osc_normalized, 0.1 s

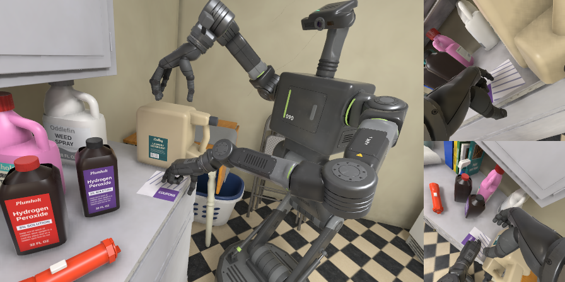R 540 -68 1227, -1 11 -99, 84 -55 -7, 70, tips 15 5 125, 21 89 126, 4 89 125, -12 90 122, -28 92 108. L 509 -85 919, 19 -18 -96, -70 66 -26, 56, tips 15 2 124, 15 -96 125, 6 -43 74, -10 -40 66, -21 -39 59. Camera 765 478 1349, -51 -77 -38, -85 51 11

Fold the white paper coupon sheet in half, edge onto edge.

[0.000, 0.000, 0.000, 0.000, 0.000, 0.000, -0.45, 0.000, 0.000, 0.000, 0.000, 0.000, 0.000, 0.000, 0.000, 0.000, 0.000, 0.000, 0.000, 0.000, 0.000, 0.000, 0.004, -0.003, -0.014, 0.000, 0.000, 0.000, -0.17, 0.000, 0.000, 0.000, 0.000, 0.000, 0.000, 0.000, 0.000, 0.000, 0.000, 0.000, 0.000, 0.000, 0.000, 0.000]
